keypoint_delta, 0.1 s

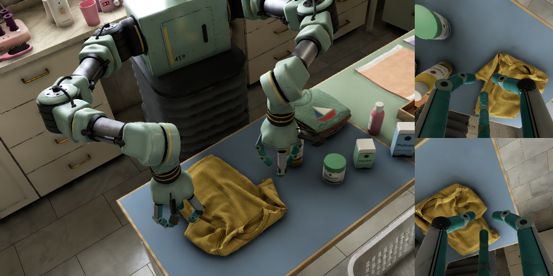R -156 763 537, 2 100 1, -93 1 37, 36, tips 0 -26 147, 22 13 147, -23 13 146. L 83 764 665, -2 100 -3, -2 -3 -100, 36, tips 0 26 147, 22 -13 147, -23 -13 146. Base. Camera 1704, -9 70 71, 99 12 0

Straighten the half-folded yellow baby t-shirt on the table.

R487500514500500491495500502t500500500i501500500m500500500 L495500514509502502500499511t500501500i500500500m500499500
